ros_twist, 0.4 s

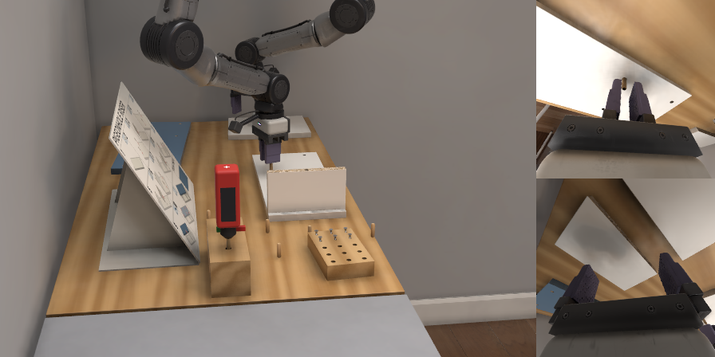R 340 -208 842, 0 0 -100, -98 -21 0, 94. L 49 58 839, 0 0 -100, 91 -41 0, 16. Base. Camera -1131 1452 1477, 61 -71 -36, -76 -65 -1

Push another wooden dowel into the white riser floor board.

right_twist: {linear: {x: 0.000, y: 0.000, z: 0.000}, angular: {x: 0.00, y: 0.00, z: 0.00}}
right_gripper: {position: 0.094}
left_twist: {linear: {x: 0.000, y: 0.000, z: 0.000}, angular: {x: 0.00, y: 0.00, z: 0.00}}
left_gripper: {position: 0.000}
cmd_vel: {linear: {x: 0.000, y: 0.000}, angular: {z: 0.000}}
